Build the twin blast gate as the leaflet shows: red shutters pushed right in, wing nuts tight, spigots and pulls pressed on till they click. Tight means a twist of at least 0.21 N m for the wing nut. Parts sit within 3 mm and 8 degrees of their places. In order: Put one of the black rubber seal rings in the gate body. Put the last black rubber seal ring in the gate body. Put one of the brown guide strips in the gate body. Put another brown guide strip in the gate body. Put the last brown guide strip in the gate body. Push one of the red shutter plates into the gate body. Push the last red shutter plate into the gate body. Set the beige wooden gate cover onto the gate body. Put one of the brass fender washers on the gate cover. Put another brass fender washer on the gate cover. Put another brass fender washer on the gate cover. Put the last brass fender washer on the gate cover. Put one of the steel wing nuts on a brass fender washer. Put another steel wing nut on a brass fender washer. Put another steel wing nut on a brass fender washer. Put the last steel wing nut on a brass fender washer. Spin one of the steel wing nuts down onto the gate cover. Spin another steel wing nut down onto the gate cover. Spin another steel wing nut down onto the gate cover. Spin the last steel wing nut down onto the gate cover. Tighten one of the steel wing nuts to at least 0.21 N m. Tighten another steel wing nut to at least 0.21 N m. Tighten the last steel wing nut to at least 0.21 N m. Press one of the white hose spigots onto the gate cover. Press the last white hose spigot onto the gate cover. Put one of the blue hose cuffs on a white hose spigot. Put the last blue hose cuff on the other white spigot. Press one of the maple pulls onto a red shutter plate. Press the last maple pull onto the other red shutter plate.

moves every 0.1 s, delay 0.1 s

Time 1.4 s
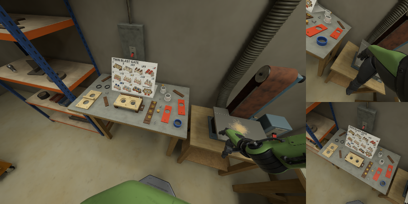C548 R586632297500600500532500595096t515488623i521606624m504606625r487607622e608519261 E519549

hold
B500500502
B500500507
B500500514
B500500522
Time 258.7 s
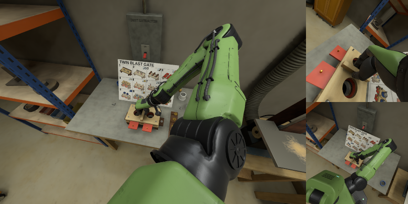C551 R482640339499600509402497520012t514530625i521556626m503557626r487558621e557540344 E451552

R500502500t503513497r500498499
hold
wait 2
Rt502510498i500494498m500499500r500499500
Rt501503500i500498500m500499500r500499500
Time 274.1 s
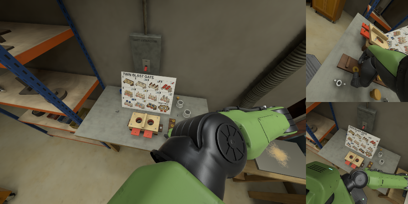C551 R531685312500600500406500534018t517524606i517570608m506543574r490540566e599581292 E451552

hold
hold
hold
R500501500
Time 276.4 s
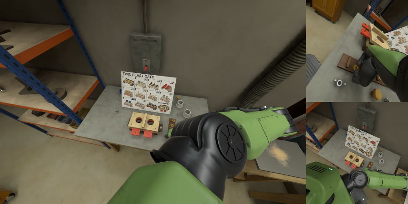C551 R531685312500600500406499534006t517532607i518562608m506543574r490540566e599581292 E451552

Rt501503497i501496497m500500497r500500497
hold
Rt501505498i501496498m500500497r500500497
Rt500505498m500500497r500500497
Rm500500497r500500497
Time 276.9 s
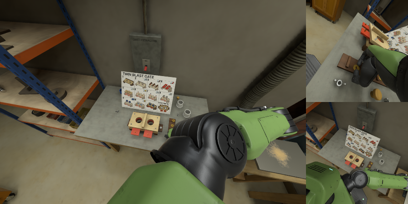C551 R531685312500600500406500534006t518531606i518562608m507543571r490540563e599581292 E451552

Rm500500497r500500497
hold
Rm500500497r500501498
hold
hold
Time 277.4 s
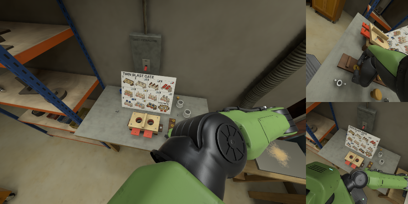C551 R531685312500600500406499534006t518531606i518562608m507543567r490541559e599581292 E451552

Rm500501498r500501499
R500495500e500494502
R500487500e500487502
R500483500e500482501
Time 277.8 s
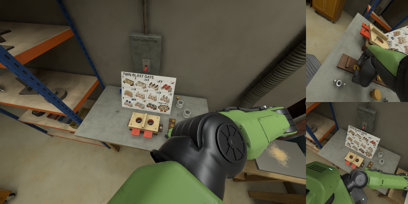C551 R531685312500600500406500534007t518531606i518562608m507544565r490542558e599581292 E451552

R500485499e500485500
R500492499e500492500
hold
hold
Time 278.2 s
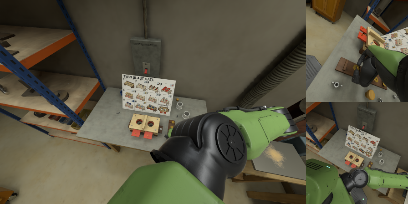C551 R531685312500600500406500534007t518531606i518562608m507544564r490542558e599581292 E451552

R497498502
R494495504500499500500
R489492507
R486490509
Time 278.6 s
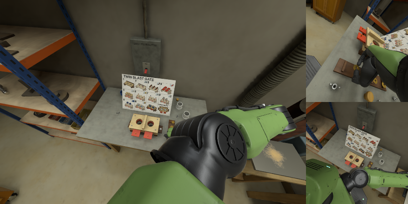C551 R530684313500600500406500533007t518531606i518562608m507544564r490542558e599580294 E451552

R484488510
R483486510500499500500
R482485511
R481485511500499500500
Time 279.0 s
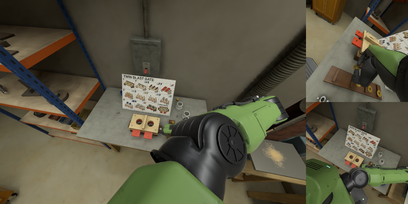C551 R523679318500600500405500532007t518531606i518562608m507544564r490542558e596578302 E451552

R481485510
R481484508
R482484508
R482484508
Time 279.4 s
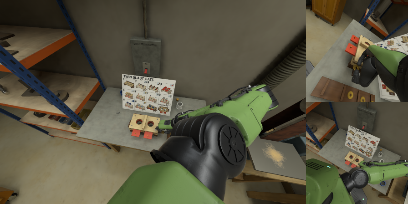C551 R515672322500600500405500532007t518531606i518562608m507544564r490542558e592574311 E451552

R482483507
R482483506500501500500
R484484506
R485485505
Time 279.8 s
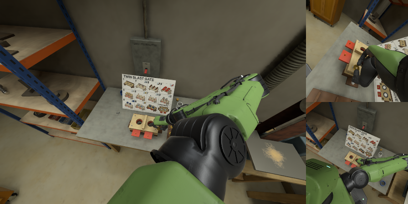C551 R507665325500600500405500533007t518531606i518562608m507544564r490542558e587569320 E451552

R489488504
R492492502
R496496501501501500500
hold
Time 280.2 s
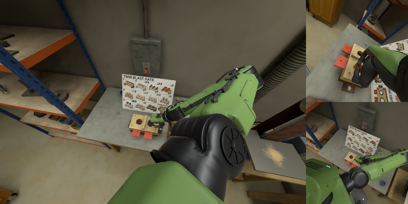C551 R503660326500600500405500533007t518531606i518562608m507544564r490542558e583565326 E451552

hold
hold
hold
R499505500e499504501
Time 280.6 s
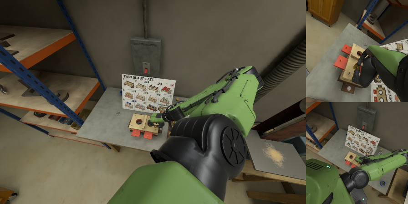C551 R503660326500600500406500533007t518531606i518562608m507544564r490542558e583565326 E451552

R500513500e499512501
R500521500e500520499
R499523500e501523499
R499521500e499521502
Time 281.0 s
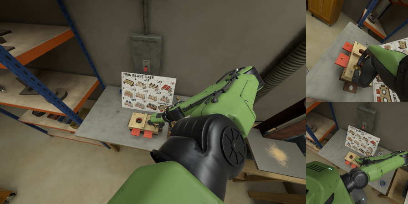C551 R503661327500600500406500533007t518531606i518562608m507544564r490542558e583564326 E451552

R499514499e498514502
R499506499
hold
hold
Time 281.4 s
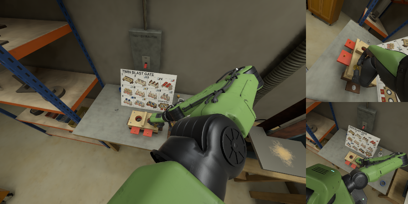C551 R503660326500600500406500533007t518531606i518562608m507544564r490542558e583565326 E451552

hold
hold
R501501500
R501502500
hold
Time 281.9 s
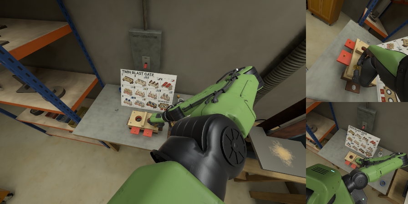C551 R503660326500600500406500533007t518531606i518562608m507544564r490542558e583566325 E451552

hold
hold
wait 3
R500502500
hold
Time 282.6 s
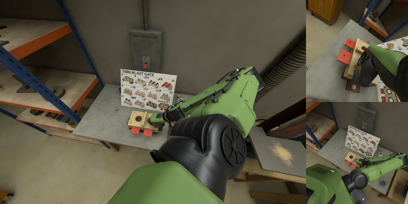C551 R503661326500600500406500533007t518531606i518562608m507544564r490542558e583566325 E451552

hold
hold
R500501499
R500505499e499505501
R500509500e499509501
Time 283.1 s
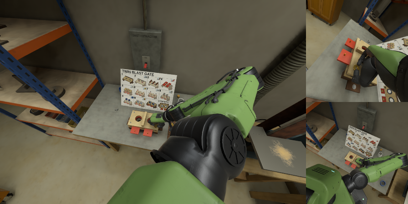C551 R503661326500600500406500533007t518531606i518562608m507544564r490542558e583566325 E451552

R499509500e499509501
R499505500
hold
hold
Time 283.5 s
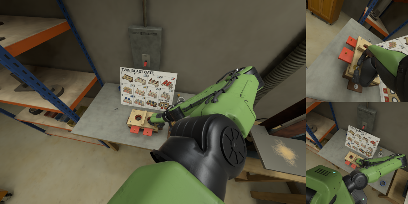C551 R503661326500600500406500533007t518531606i518562608m507544564r490542558e583566325 E451552

hold
Rt500503499i500497499
Rt500501500i500499500
Rt500499500i500501500
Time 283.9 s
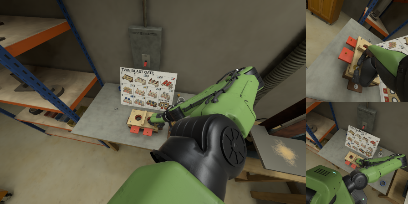C551 R503661326500600500406500533007t518531606i518562608m507544564r490542558e583566325 E451552

Rt500497501i500503500
Rt500496500i500504500
Rt499494501i499506500m500499504r500499503
Rm500500506r500499505
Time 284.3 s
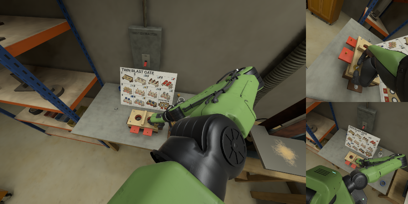C551 R503661326500600500406500533011t517528607i518565608m507544564r490542558e583566325 E451552

Rt500498500m500499507r500499506
Rt500499499m500500506r500499505
hold
hold
